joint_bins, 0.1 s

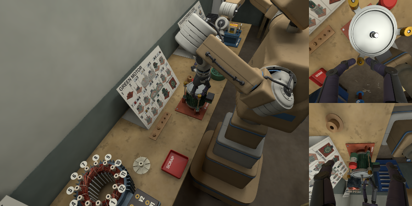R joints 108 45 -112 131 -42 2 1, 312 -117 181, 5 54 -84, -100 9 0, 126, tips 0 -75 146, 0 74 147. L joints 126 5 -120 125 -49 15 -98, 280 109 170, 0 0 -100, -56 -83 0, 24, tips 0 21 146, 0 -20 147. Torso joints 542. Base. Camera 124 745 862, 38 -54 -76, -87 -48 -9

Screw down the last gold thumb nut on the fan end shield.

128 128 128 128 128 128 128 254 128 128 128 128 128 128 127 129 129 128 127 128 143 50 128 128 128 128 128 128 128 128 128 128
